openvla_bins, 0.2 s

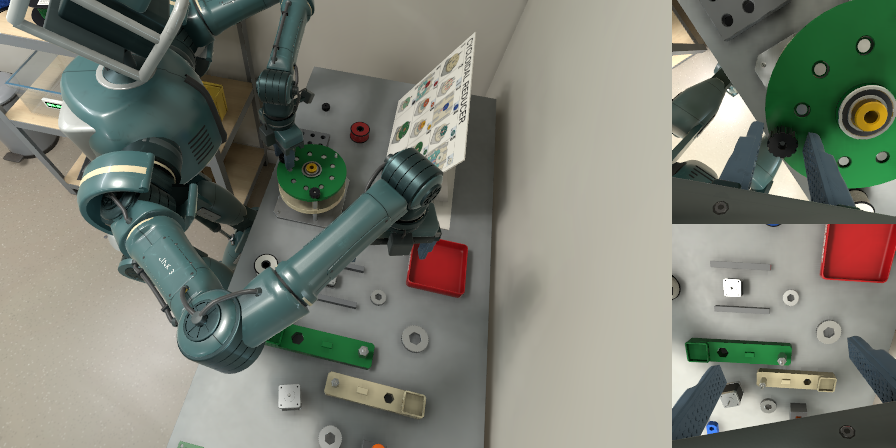R 88 49 694, -4 51 86, 100 -3 6, 110. L -123 -159 967, -3 51 86, 58 71 -40, 37. Base. Camera 883, 3 -51 -86

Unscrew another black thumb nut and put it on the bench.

128 128 128 128 128 128 255 128 128 128 128 128 128 34 128 128 128
